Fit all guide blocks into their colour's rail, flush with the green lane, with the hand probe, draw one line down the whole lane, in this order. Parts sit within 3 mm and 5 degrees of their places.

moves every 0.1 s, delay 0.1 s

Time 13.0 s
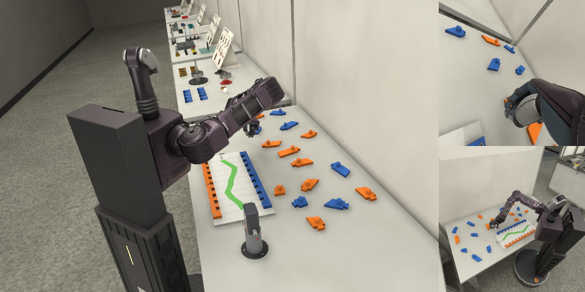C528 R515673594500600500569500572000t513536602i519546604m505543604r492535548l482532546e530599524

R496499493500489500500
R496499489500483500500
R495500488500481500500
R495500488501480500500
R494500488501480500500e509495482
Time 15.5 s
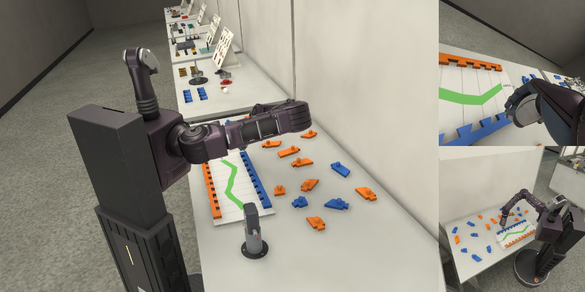C528 R505673565498600500422498563000t513536602i519546604m505543604r492535548l482532546e546610493

R495500489500479501500
R495500488500480500500e499504505
R494500488499480500500e499500505
R494499488499480500500
R495501489499480500500
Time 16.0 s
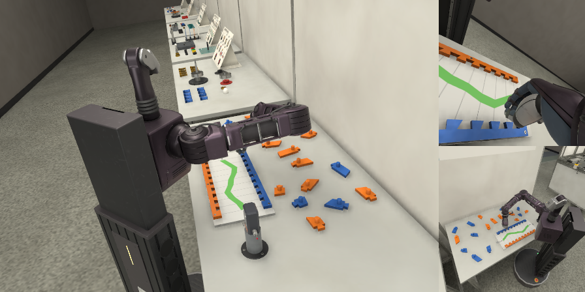C528 R503673559497600499405498532000t513536602i519546604m505543604r492535548l482532546e546613494

R495504489500481500500
R496513493500487500500
R497519496500493500500
R499514499
R499506499
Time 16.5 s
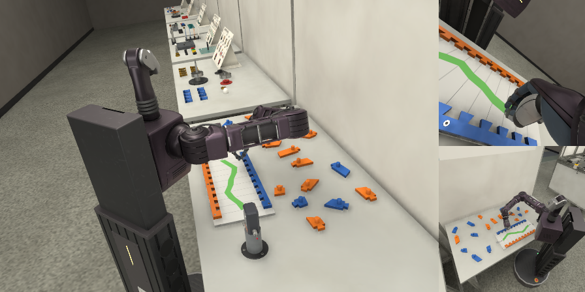C528 R502678556497600498400497509000t513536602i519546604m505543604r492535548l482532546e546617497

hold
hold
hold
R509494494500505500500t499482503i501515501m501516501r500499508l501501503
R519489488500510499500
R530490480500516499500t500486502i501511501m500514501l500500502e506492461
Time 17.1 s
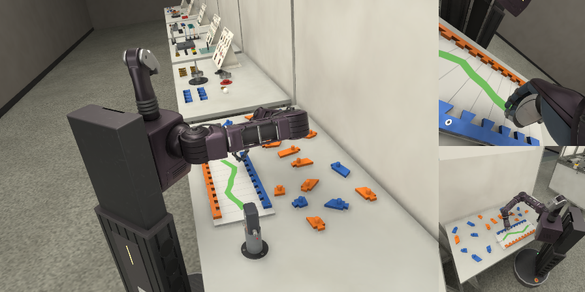C528 R502679555497600498400497509000t513535602i519547604m505544604r492535548l482532546e546618495

R535495477500519500500l500500501e505495456
R539499475500520500500l500500501e502498453
R538501475500520499500t500499500e500500456
R538500476500520499500e497500457
R538499476499520499500l500500501e495500461
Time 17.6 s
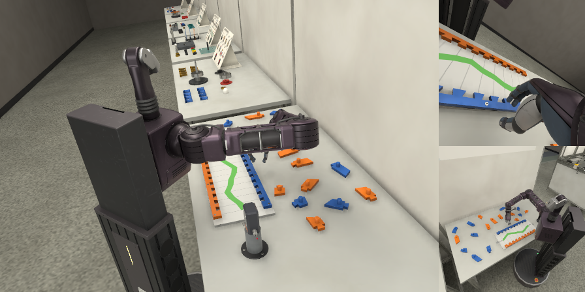C528 R521676544497600500409498541030t513518605i520561606m505561605r492534556l482532549e548616474

R539499475499520500500e494501463
R539499475500521500500e493501466
R538500475500520499500e491501469
R539500476500520499500
R539500476499520499500
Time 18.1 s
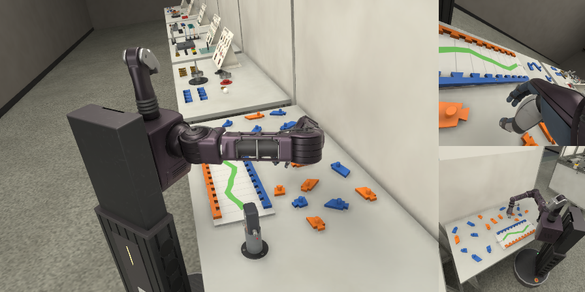C528 R542676532498600500429498571030t513518605i520561606m505561605r492534556l482532550e545616456

R538500476499520499500
R539500475499521499500
R539499475500521499500
R539499475500521499500
R538499476500520499500
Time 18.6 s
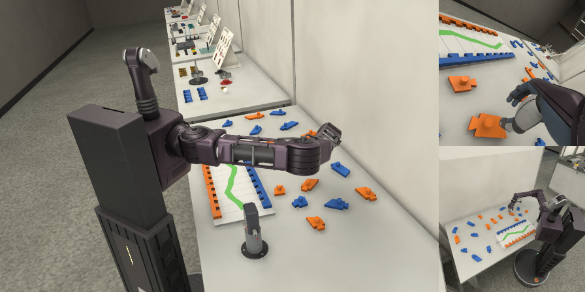C528 R562676519498600500459499591030t513518605i520561606m505561605r492534556l482532550e540617445

R539500476499520499500
R539500476499520499500
R539500476499520499500
R539499476500520499500
R539499476500521499500
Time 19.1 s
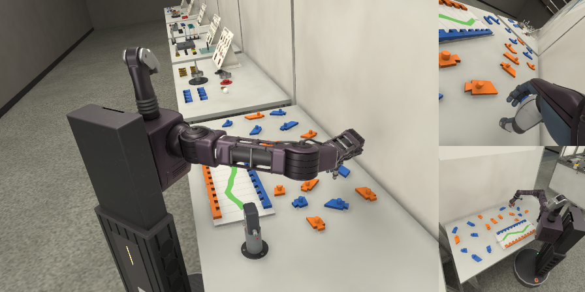C528 R583676507499600500493500600030t513518605i520561606m505561605r492534556l482532550e539617442

R539499476499521500500
R538501476499520500500
R535503478499519499500
R526509484499514499500e506501511
R517513490500509499500e506501512
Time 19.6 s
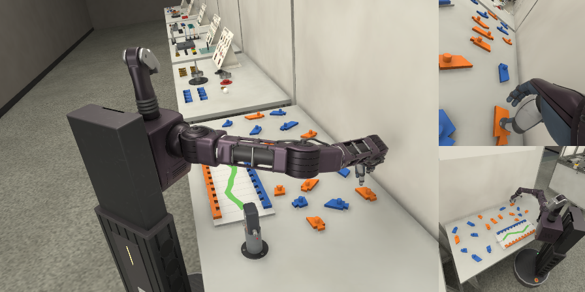C528 R603677495499600500528500596030t513518605i520561606m505561605r492534556l482532550e540618445

R508510496500504499500
hold
hold
hold
hold
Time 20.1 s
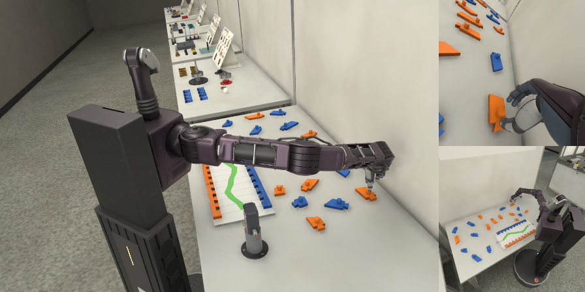C528 R608681492500600500536500593030t513518605i520561606m505561605r492534556l482532550e542618448

hold
R499499502
hold
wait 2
R498507501t500506500i500494500m500495500
R499515502
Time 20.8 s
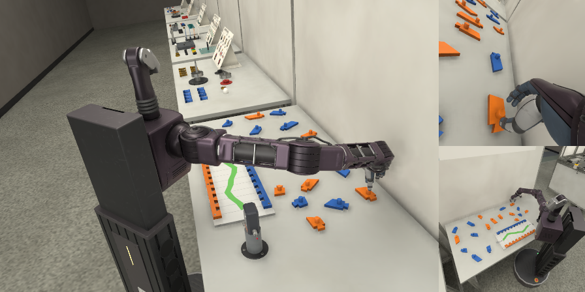C528 R608681492500600500536500593030t513518605i520561606m505561605r492534556l482532550e542618448

R499517502t500505500i500494500m500495500
R499513501t500505500i500494500m500495500
Rt500504500i500494500m500495500
R498501500t500505500i500493500m500495500
Rt500501500m500495500
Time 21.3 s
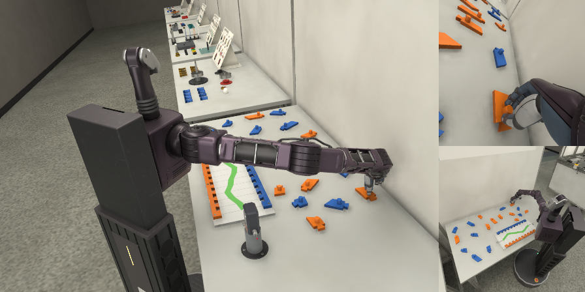C528 R608687493500600500536500593014t513526605i520551606m505553605r492534556l482532550e543621450

Ri499499499m500495500
Rm500495500
Rt500506499i499495499m500499500
Rt501511497i499492498m500498498r500500498l500501499
Rt501513496i499491498m500497497l501500498
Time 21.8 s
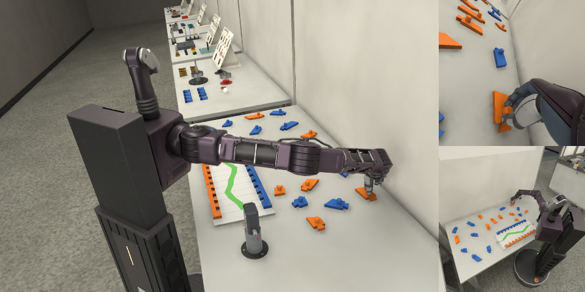C528 R608687493500600500536500593011t512525605i520550606m505548606r492534556l482532550e543621450

Rr500500497l501500498
R499498501m500496498l501500498
R499492501r500500498l501500498
R499483501r500500498l500500498
R499474500
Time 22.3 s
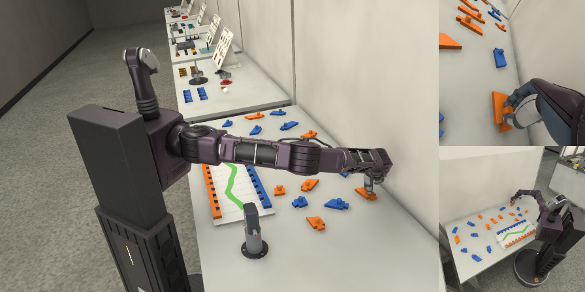C528 R608687493500600500536500593008t512527605i521548606m505548605r492534553l483533548e542620450

R498470500t502512497i498492497m500495498r500500498l500500498
R498473500r500500498
R499479501t503513496r500500498l500501498
R499488501r499501498
Rt503514496i498492497
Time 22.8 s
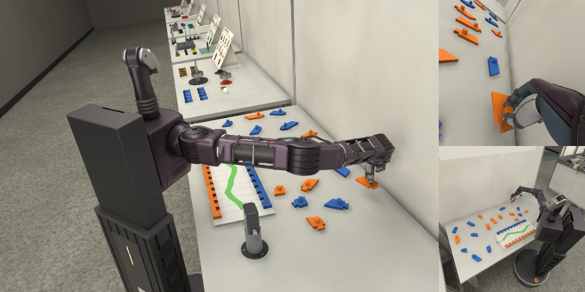C528 R608674493500600500536500593008t512527605i521548606m506548605r492534549l482533545e541617446

Ri498491497l500501499
Rr500501499
Rm499494497
Rl501499501
hold
hold
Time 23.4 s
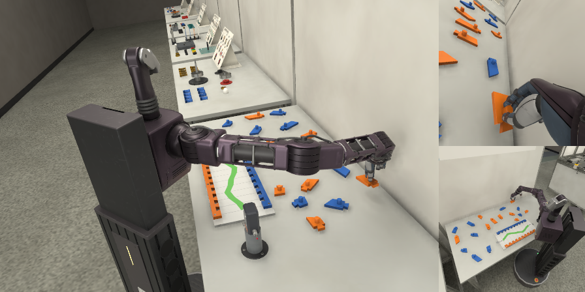C528 R608673493500600500536500593008t512527605i521548606m505548605r492535547l482534543e541617446

Rm500495498l501499501
hold
Rl501499501
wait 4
R491499514500505500500
R481499529500511501500
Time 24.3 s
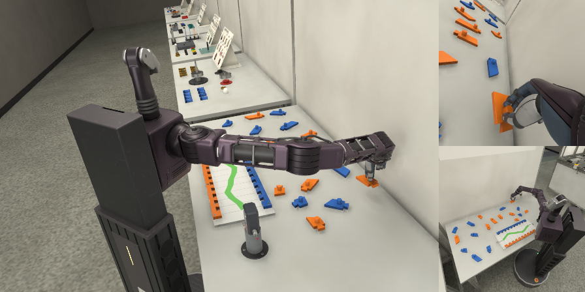C528 R608673493500600500536500593008t512528605i521548606m505548605r492535548l483532545e541617446

R470499541501516501500
R463498545502518501500
R456499544503519501500
R452499539503520501500
R448499533502520501500
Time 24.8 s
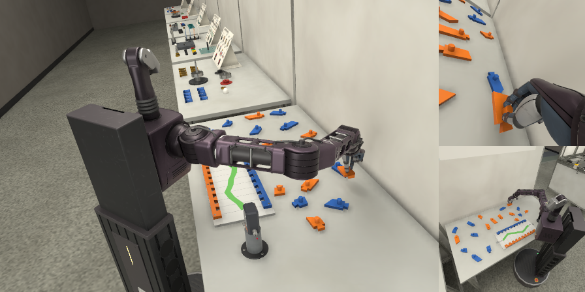C528 R593673511498600502559500581008t512528605i521548606m505548605r492535548l483532545e538616441

R445499527502520501500
R444499521503520501500
R444499516503519501500
R453499510503515500500
R464500505502511500500
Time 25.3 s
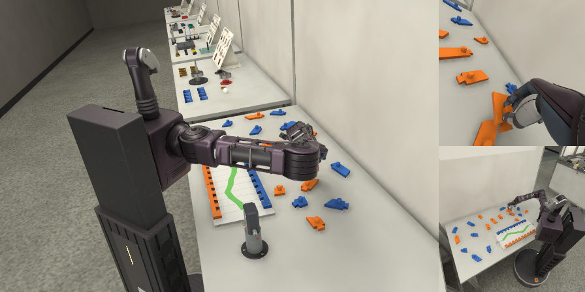C528 R565673523499600506583497556008t512528605i521548606m505548605r492535548l483532545e538617441

R480500502501506501500
R492500501500503501500
hold
hold
hold
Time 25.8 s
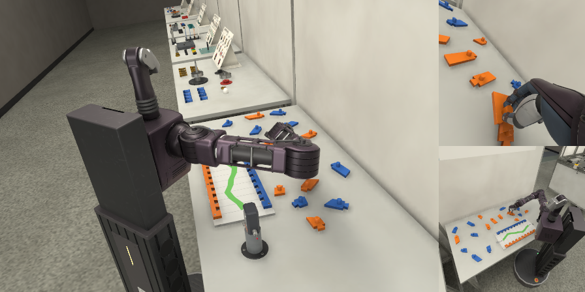C528 R556673525499600508588497546008t512528605i521548606m505548605r492535548l483532545e539617443

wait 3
R500500500
hold
R499500500
hold
hold
B500502499
B500506494
B501514487
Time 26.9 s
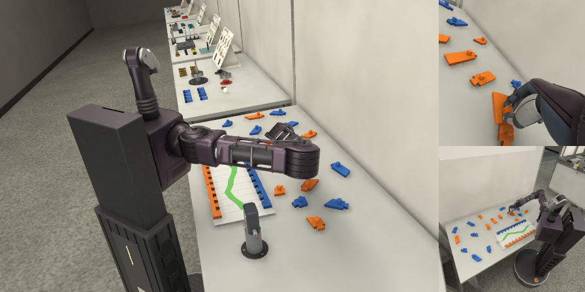C528 R556673524499600508589497546008t512528605i521548606m505548605r492535548l483532545e539617443

B502522478
B502530471
B503537464
B504543458
B505550451
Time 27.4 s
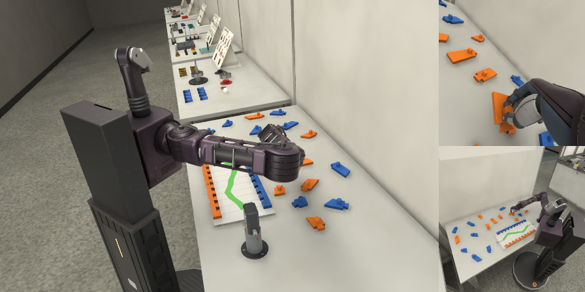C528 R548673522500600508593497538008t512528605i521548606m505548605r492535548l483532545e526617442

B505555447
B506561441
B507564437
B508568433
B508572429
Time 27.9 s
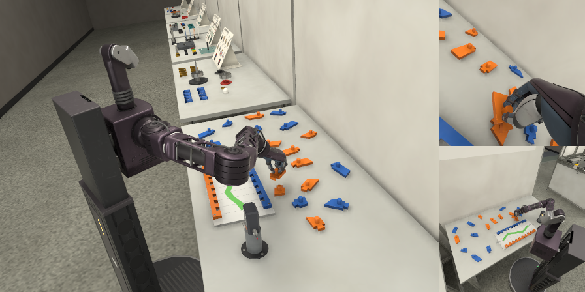C528 R531673518502600508598497518008t512528605i521548606m505548605r492535548l483532545e495617445

B508573429
B509574427
B509576426
B509574427
B509574427
